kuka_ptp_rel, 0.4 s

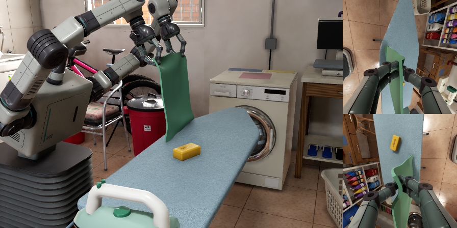R joints 161 1 -95 59 -67 97 58, 579 102 1196, 45 1 -89, -89 -1 -45, 0, tips 0 -7 145, 12 1 146, -12 8 147. L joints 156 60 -87 87 -81 109 29, 579 343 1194, 45 -1 -89, 89 1 45, 0, tips 0 7 146, 12 -9 148, -12 -8 147. Torso joints 86. Camera 1205 -1122 1399, -40 87 -29, 91 41 -2

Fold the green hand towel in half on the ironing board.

R: PTP_REL {A1 2.07, A2 -2.25, A3 1.42, A4 -5.87, A5 1.93, A6 4.73, A7 -2.10}
R: GRIP(0.1)
L: PTP_REL {A1 2.33, A2 -2.65, A3 1.42, A4 -4.35, A5 0.79, A6 5.08, A7 -1.08}
